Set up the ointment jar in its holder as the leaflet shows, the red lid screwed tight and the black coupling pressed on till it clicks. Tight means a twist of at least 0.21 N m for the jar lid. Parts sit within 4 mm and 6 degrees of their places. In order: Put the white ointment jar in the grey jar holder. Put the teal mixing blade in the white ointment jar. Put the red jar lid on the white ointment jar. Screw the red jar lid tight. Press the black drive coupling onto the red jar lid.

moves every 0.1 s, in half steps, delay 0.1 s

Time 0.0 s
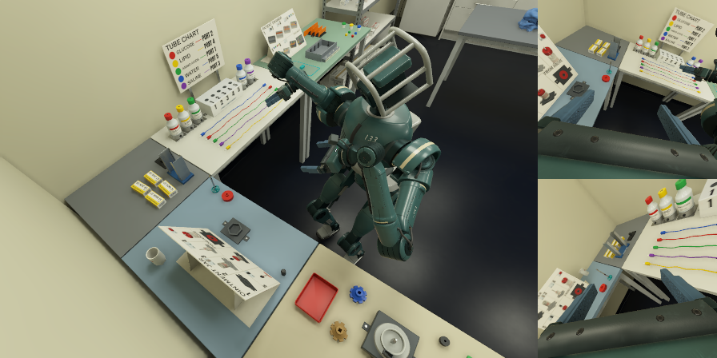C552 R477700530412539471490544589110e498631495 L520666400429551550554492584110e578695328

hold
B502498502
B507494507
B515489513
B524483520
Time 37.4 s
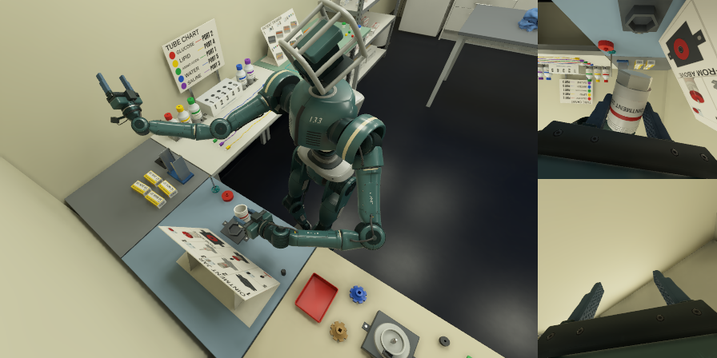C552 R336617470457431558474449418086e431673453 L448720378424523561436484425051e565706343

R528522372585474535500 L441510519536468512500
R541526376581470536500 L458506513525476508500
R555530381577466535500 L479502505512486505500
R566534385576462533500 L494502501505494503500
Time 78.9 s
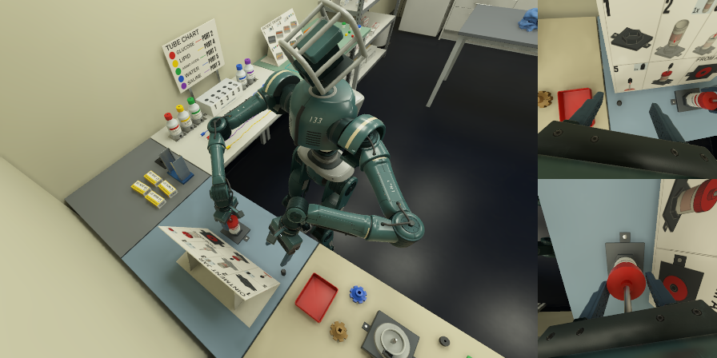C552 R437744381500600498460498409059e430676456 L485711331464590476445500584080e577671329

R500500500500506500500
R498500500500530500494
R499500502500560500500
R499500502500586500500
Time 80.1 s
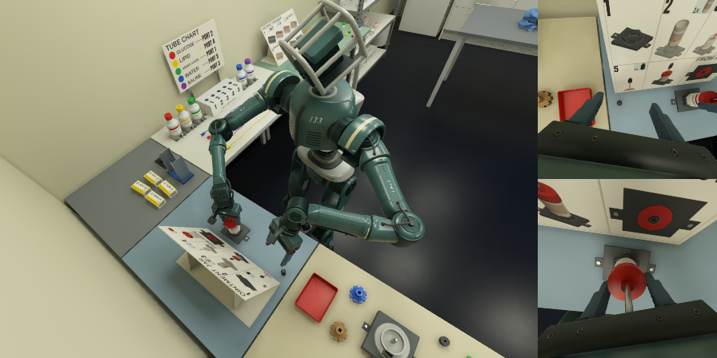C552 R437744382500600500408500538059e431679457 L485711331464590476445500584080e577671329

R499502502500608502500
R499502502500610502500
R500504502500606502500
R499504502500592502500
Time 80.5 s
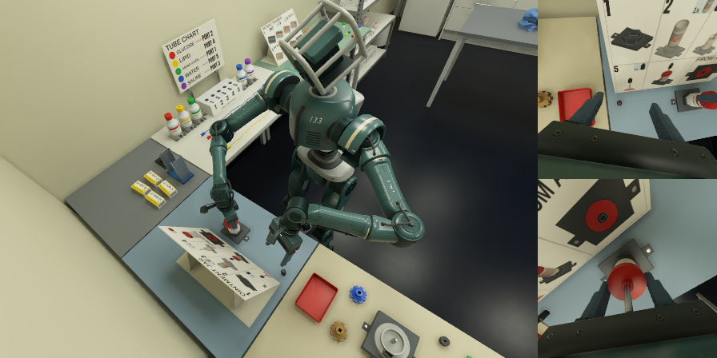C552 R437744382500600501461499592059e431681457 L485711331464590476445500584080e577671329

R499504502500576500500
R501504504502564500500
R499502504502550500500
R497502505502532500504
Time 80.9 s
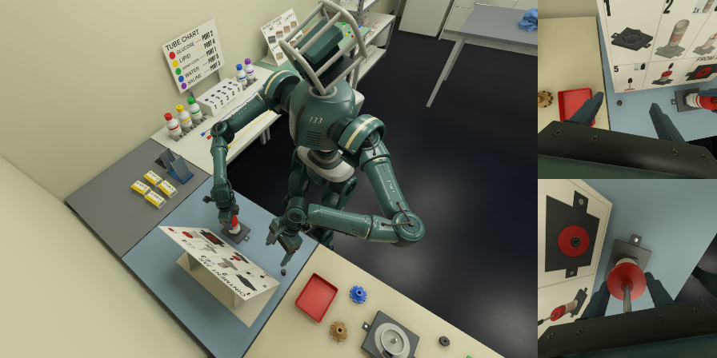C552 R438744382500600500515500599059e432683457 L485711331464590476445500584080e577671329

R499502504
hold
hold
hold
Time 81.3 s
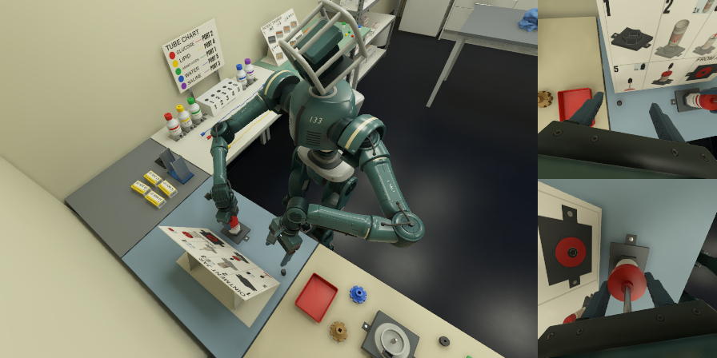C552 R438744382500600500528500596058e432683457 L485711331464590476445500584080e577671329

hold
R499502504502502501514
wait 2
R502500500
hold
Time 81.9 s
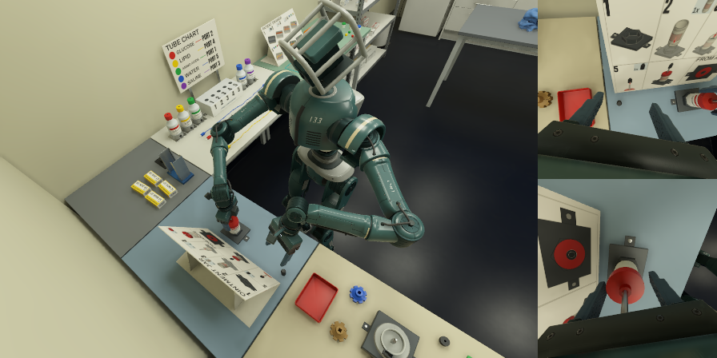C552 R437744382500600501529499596072e432683457 L485711331464590476445500584080e577671329

hold
hold
R500484500500500500503 L504516501500496500500
R500464500 L509534504502494500474
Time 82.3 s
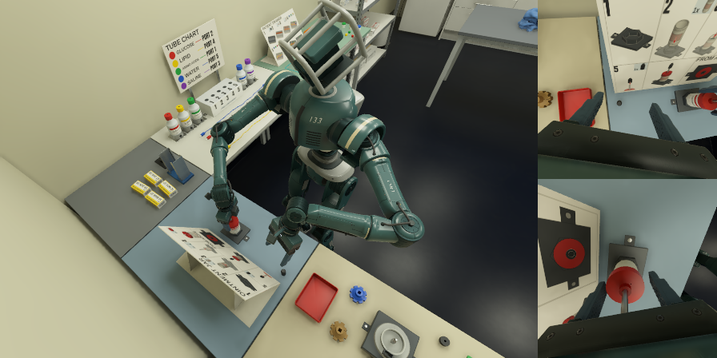C552 R438744382500600501529499596072e432683457 L485711331464590476445500583080e577671329

R500438498 L516558508502490500500
R500420500 L521576511501488498500
R495412505500496502500 L524588513501486498500
R490412517501490504500 L523592511501486498500
